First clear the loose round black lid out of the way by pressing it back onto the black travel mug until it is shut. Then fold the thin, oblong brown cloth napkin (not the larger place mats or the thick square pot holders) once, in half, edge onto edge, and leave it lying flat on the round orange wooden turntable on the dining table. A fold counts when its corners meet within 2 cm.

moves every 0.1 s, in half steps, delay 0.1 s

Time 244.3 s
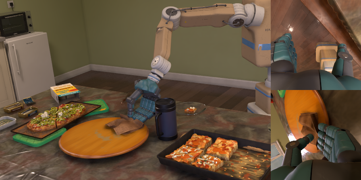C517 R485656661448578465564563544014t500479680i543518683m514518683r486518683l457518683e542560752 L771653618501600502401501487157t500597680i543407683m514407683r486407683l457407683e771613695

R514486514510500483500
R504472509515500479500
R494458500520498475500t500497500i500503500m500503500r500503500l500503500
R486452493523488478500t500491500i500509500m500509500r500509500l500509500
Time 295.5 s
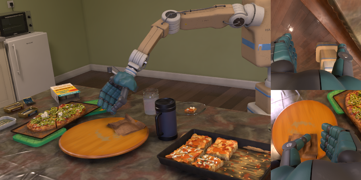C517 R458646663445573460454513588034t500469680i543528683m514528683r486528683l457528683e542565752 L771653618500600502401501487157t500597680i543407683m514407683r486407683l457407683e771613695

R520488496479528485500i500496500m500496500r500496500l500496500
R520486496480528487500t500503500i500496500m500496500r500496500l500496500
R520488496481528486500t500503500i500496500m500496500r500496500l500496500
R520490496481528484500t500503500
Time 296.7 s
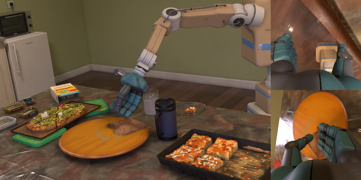C517 R469646657445575462524558578017t500477679i543520683m514520683r486520683l457520683e542563750 L771653618500600502401501487157t500597680i543407683m514407683r486407683l457407683e771613695

R520502496480528487500
R519500495479528485500
R517500495481528484500
R518500497481526486500
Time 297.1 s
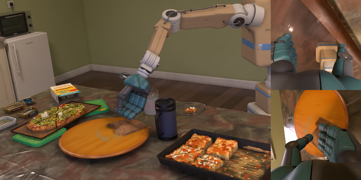C517 R472648655445575462543564564019t500476680i543521683m514521683r486521683l457521683e542565750 L771653618500600502401501487157t500597680i543407683m514407683r486407683l457407683e771613695

R518500497482524488500
R514498499485520489500
R511498500488514492500
R510504503494508496500
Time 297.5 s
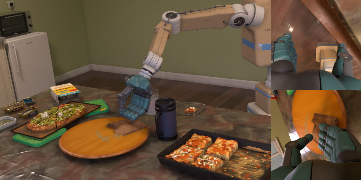C517 R475649653446575462561566544020t500476680i543522683m514522683r486522683l457522683e542567750 L771653618500600502401501487157t500597680i543407683m514407683r486407683l457407683e771613695

R509510507
R508512510
R508512510
R511510511
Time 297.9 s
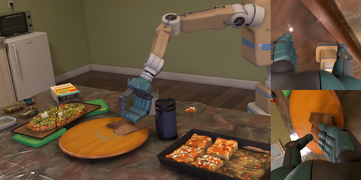C517 R477652654446575462563566542020t500476680i543522683m514522683r486522683l457522683e542571751 L771653618500600502401501487157t500597680i543407683m514407683r486407683l457407683e771613695

R511510511
R511508511
R511506511
R508502510
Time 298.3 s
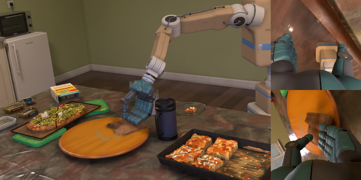C517 R479656655446575462563566542020t500476680i543522683m514522683r486522683l457522683e542572752 L771653618500600502401501487157t500597680i543407683m514407683r486407683l457407683e771613695

R505500507
hold
hold
hold
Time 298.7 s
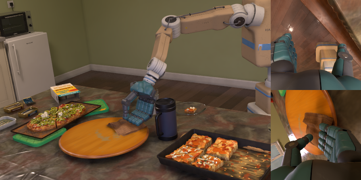C517 R479657656446575462563566542020t500476680i543522683m514522683r486522683l457522683e542573753 L771653618500600502401501487157t500597680i543407683m514407683r486407683l457407683e771613695

R504494505
hold
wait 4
R501494504
R501496504
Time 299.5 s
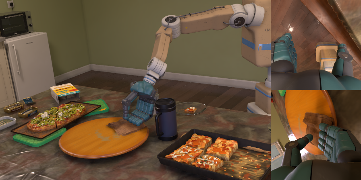C517 R480657656446575462563566542020t500476680i543522683m514522683r486522683l457522683e542573753 L771653618500600502401501487157t500597680i543407683m514407683r486407683l457407683e771613695

R502500506
R502502506
R501502504
R501502504i500500501
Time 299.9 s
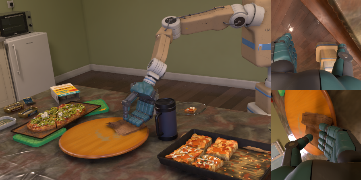C517 R480658656446575462563566542019t500476680i543521683m514521683r486521683l457521683e542575753 L771653618500600502401501487157t500597680i543407683m514407683r486407683l457407683e771613695

Rm500500501r500500501l500500501
Rm500501501
hold
R501500504i500502501m500502501
Ri500503501m500503501r500502500
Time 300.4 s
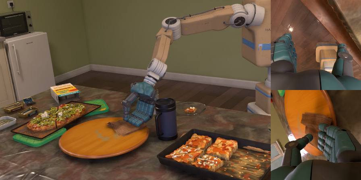C517 R480658656446575463562566542018t500476680i543519683m514519683r486519683l457519683e542575753 L771653618500600502401501487157t500597680i543407683m514407683r486407683l457407683e771613695

Rr500503501
hold
Ri500504501m500504501r500504501
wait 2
Ri500505502m500505502
Rr500505502
Ri500505502
R501502504r500505501
Rm500505501
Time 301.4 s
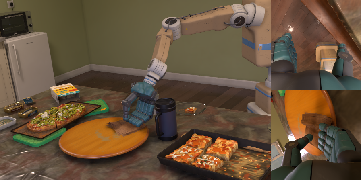C517 R480658656446575463562566542019t500476680i543520683m514520683r486521683l457520683e542575753 L771653618500600502401501487157t500597680i543407683m514407683r486407683l457407683e771613695

Ri500505501
Rr500505501
hold
Rm500506501
Ri500506501
Ri500506502m500506502
Rr500505501
hold
Rr500505501
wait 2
Ri500506502m500506502r500506501
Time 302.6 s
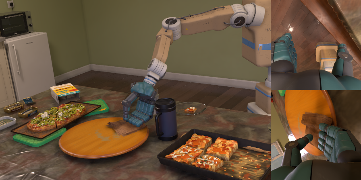C517 R480658656446575463562566542019t500476680i543521683m514521683r486521683l457521683e542576753 L771653618500600502401501487157t500597680i543407683m514407683r486407683l457407683e771613695

hold
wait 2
R497478503
R494456500500498500500
R491450499505486507500i500502501m500502501r500501501
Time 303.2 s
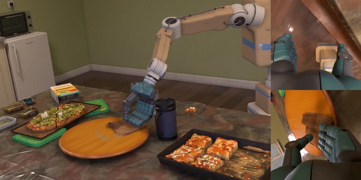C517 R479656655446575463562566542022t500476680i543524684m514524684r486524684l457524684e542571752 L771653618501600502401501487157t500597680i543407683m514407683r486407683l457407683e771613695

R495462504511476513500i500498499m500498499r500498499
R494476507515472516500i500497499m500497499r500497499
R493484505517470517500
R493488505517472517500
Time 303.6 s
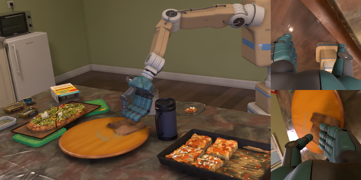C517 R477650655446574460547566558021t500476680i543523684m514523684r486523684l457523684e542564751 L771653618500600502401501486157t500597680i543407683m514407683r486407683l457407683e771613695

R496490506517472515500
R496490506517470515500
R496488506516470518500
R496488506516472518500
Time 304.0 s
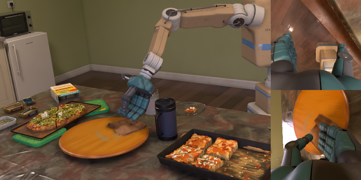C517 R475649655447573458524561575020t500476680i543522684m514522684r486522684l457522684e542563751 L771653618500600502401501487157t500597680i543407683m514407683r486407683l457407683e771613695

R496488506517470515500
R496488506517470515500
R496488506517472515500
R496488506517472517500
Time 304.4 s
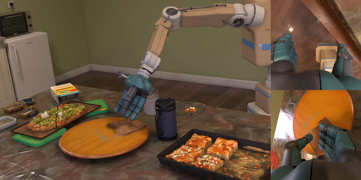C517 R474648655448573455499552585020t500476680i543522684m514522684r486522684l457522684e542561751 L771653618500600502401501487157t500597680i543407683m514407683r486407683l457407683e771613695

R496488506516470518500
R496490506515470516500
R497490508517472515500
R497492508517472515500
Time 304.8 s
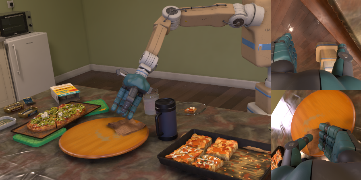C517 R472647655449572453477541588020t500476680i543522684m514522684r486522684l457522684e542561751 L771653618500600502401501487157t500597680i543407683m514407683r486407683l457407683e771613695

R496496506517470517500
R498498505517470517500
R498498505515470516500
R498496505515470516500
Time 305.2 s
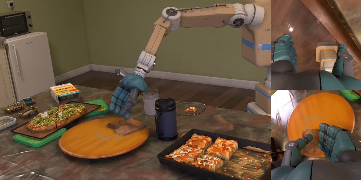C517 R471648655452573452451523584020t500476680i543522684m514522684r486522684l457522684e542563752 L771653618500600502401501487157t500597680i543407683m514407683r486407683l457407683e771613695

R496496506517472517500
R498496505517470517500
R498498505517470517500
R496498506517472515500
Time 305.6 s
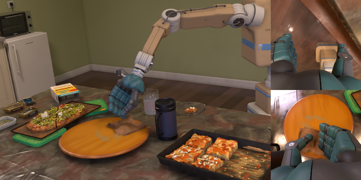C517 R470648655454574450433508574020t500476680i543522684m514522684r486522684l457522684e542565752 L771653618500600502401501487157t500597680i543407683m514407683r486407683l457407683e771613695

R497498503517470515500
R496498506517470517500
R498496505516470518500
R496496506516470518500
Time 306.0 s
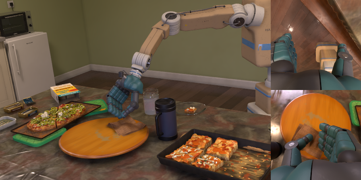C517 R468650655457575450417489555020t500476680i543522684m514522684r486522684l457522684e542568752 L771653618500600502401501487157t500597680i543407683m514407683r486407683l457407683e771613695

R495498504517470515500
R497498503517472515500
R497498503517472517500
R498498505517472517500
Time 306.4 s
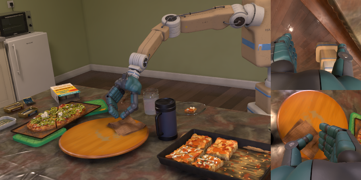C517 R467650655459576450409473533020t500476680i543522684m514522684r486522684l457522684e542572751 L771653618500600502401501487157t500597680i543407683m514407683r486407683l457407683e771613695

R498496505515472516500
R498496505511478513500
R500496504507484508500
R501496504504492505500
